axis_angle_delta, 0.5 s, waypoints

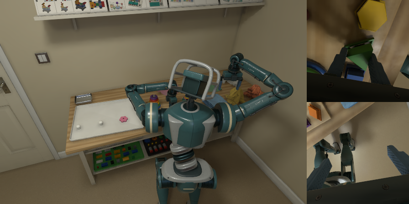R 285 -303 289, 0 0 -100, 0 -100 0, 110. L 361 67 61, 0 0 -100, -97 -23 0, 41. Base. Camera -729 186 909, 81 2 -59, 1 -100 -1

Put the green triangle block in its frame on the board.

left position: -0.2 0.1 -1.5; gripper: 3.7
base: 0.0 0.0 0.0
